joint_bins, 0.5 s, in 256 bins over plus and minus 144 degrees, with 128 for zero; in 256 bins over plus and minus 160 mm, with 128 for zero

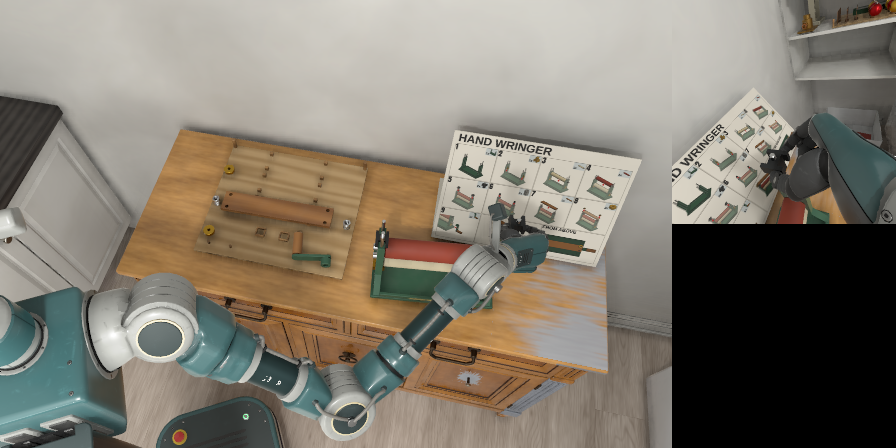R joints -34 37 83 86 38 -53 67, 133 -828 309, 70 -30 -65, -40 -92 0, 13, tips 15 27 124, 15 65 125, 6 45 63, -10 43 56, -22 42 51. Torso joints 882. Base. Camera -254 -348 1256, 47 -12 -88, -29 -96 -2

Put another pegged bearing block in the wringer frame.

131 126 125 123 128 135 125 0 128 128 128 128 128 128 128 128 128 128 128 128 128 128 128 128 128 128 128
